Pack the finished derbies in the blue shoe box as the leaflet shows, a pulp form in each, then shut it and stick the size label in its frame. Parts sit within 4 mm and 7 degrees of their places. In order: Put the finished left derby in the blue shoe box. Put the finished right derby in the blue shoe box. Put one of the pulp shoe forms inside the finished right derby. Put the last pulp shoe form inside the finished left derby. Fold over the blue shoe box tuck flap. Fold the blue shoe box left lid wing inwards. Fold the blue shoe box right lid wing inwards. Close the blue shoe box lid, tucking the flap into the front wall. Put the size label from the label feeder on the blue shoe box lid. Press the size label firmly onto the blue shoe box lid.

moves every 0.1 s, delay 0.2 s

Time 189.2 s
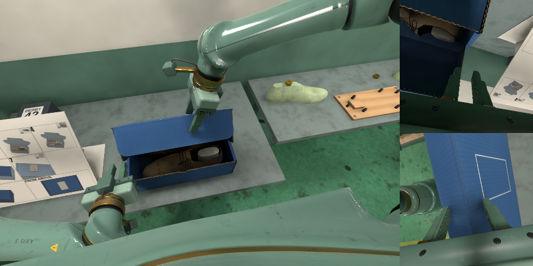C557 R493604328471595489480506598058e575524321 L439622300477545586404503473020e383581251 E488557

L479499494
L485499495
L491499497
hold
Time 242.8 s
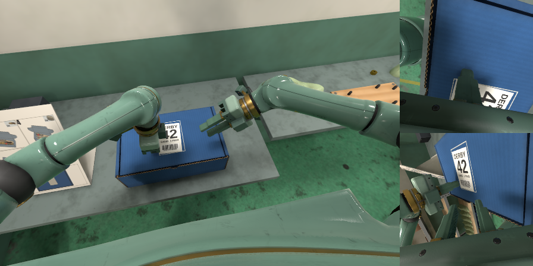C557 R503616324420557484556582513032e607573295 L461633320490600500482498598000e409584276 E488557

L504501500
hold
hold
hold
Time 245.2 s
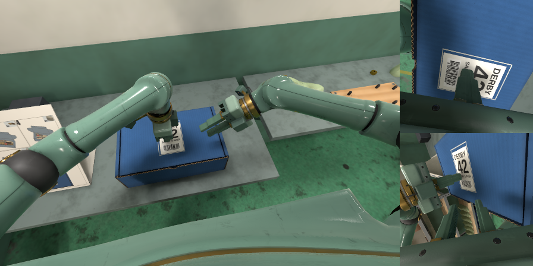C557 R503617324420557484556582513032e606573294 L471631329496600502482498598000e419583281 E488557

L501503502
L500502501
L499501501
L499501502
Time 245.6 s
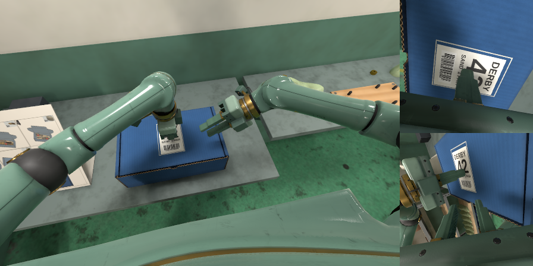C557 R503617324420557484556582513032e607573294 L474633332497600502482497598000e422583281 E488557

L499501502
L499501502
L499502502
hold
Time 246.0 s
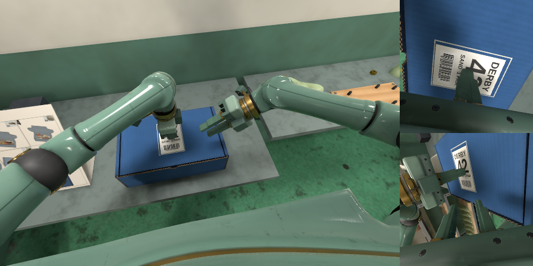C557 R503617324420557484556582513032e606573295 L474633333498600502482497598000e422583282 E488557

hold
hold
L499503501
hold
L499503500
L499504500
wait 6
L499505500
L499507500
L499508500
hold
hold
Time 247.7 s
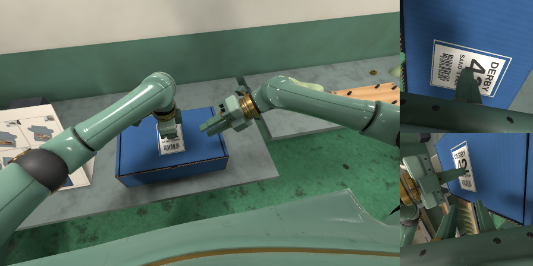C557 R503617324420557484556582513032e606573295 L474633333498600503482497598000e422584282 E488557

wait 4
L499507500
L499505500
L499503499499496500500
L499502498499492500500
L499500496499488500500
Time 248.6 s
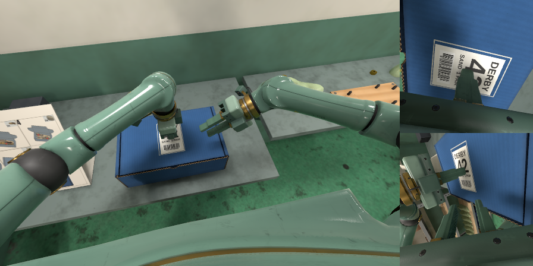C557 R503617324420557484556582513032e606573295 L474633333498600503482497598000e422583282 E488557

L500499494499485500500
L500499492499483500500
L500499492500483500500
L501499493499483501500
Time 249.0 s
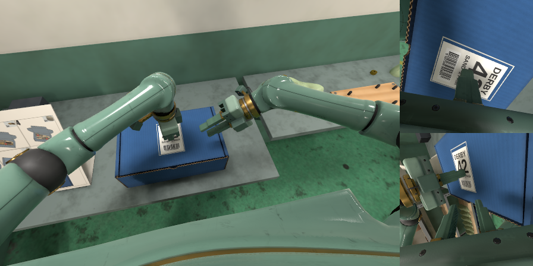C557 R503617324420557484556582512032e607573294 L474633331497600501466498594000e422583281 E488557

L501500493499483501500
L501499492499483500500
L500499492499483500500
L500499493499484500500e499503497
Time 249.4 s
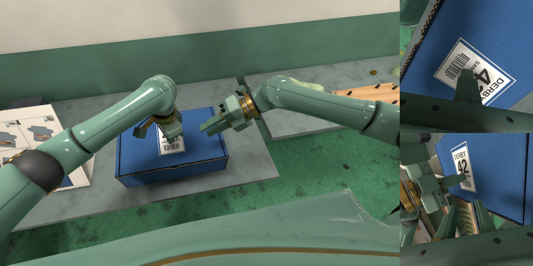C557 R503617324420557484556582513032e607573294 L474633328496600499444499583000e420583281 E488557

L501499493499484500500
L502500492499483500500
L501499492499483501500
L501499492499484501500
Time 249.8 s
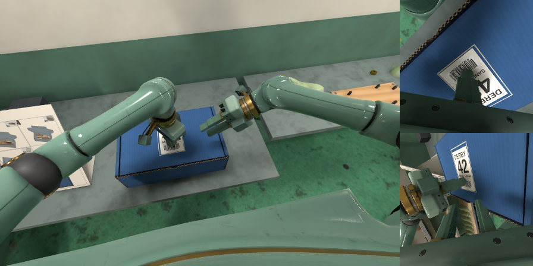C557 R503617324420557484556582513032e607573294 L474632324497600497423500564000e419584280 E488557

L500499493499484500500
L501500493499483500500
L501500493499483500500
L501499492499483500500
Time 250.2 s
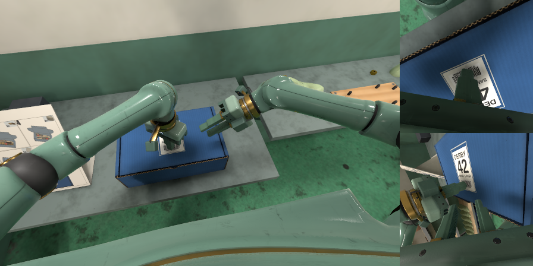C557 R503617324420557484556582513032e607573294 L474632321497600495410500543000e418584279 E488557

L500499492499484501500
L501500493499484501500
L502500493499483500500e499503498
L502502493499483500500
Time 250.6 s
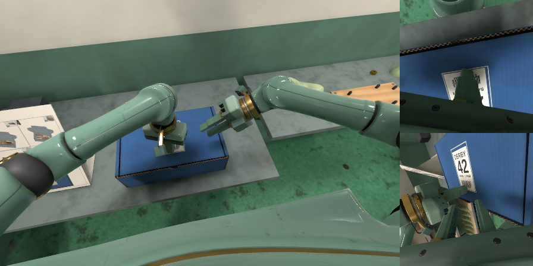C557 R503617324420557484556582513032e607573294 L474632318498600493402499520000e416584279 E488557

L502504493499484501500
L502505494499485501500
L502504494499487501500
L502505493499491500500
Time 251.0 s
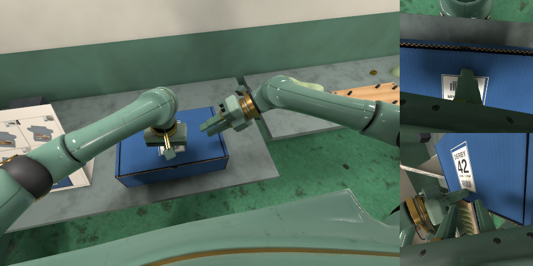C557 R503616324420557484556582513032e607573294 L475633315499600492400498495000e416584278 E488557

L501506494499494500500
L501506495498497500500
L500506496498499500500
hold
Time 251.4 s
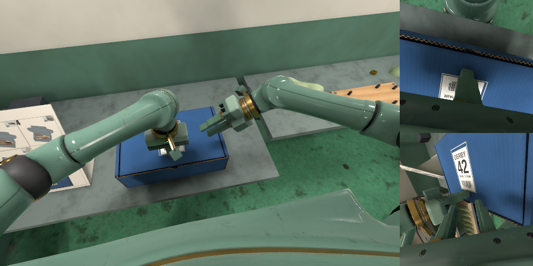C557 R503616324420557484556582513032e607573294 L476633314499600492402498482000e415584278 E488557

hold
L501504496
L501502497
L501501498
L501500499
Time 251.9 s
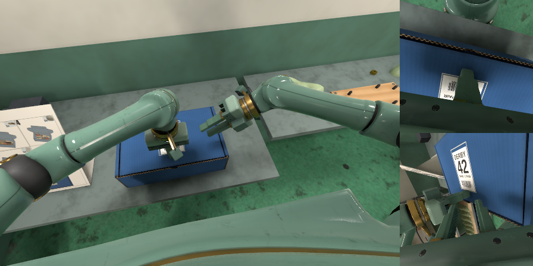C557 R503616324420557483556582512032e607573294 L476633314499600492402498482000e415584278 E488557

hold
L500500501
L500500502
L500500503
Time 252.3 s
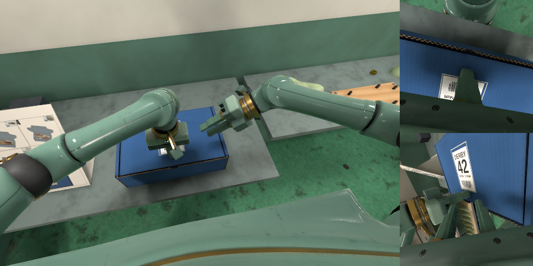C557 R503616324420557484556582513032e607573294 L476633314499600491402498482000e416584279 E488557

L499500503
L499500503
hold
L499500503
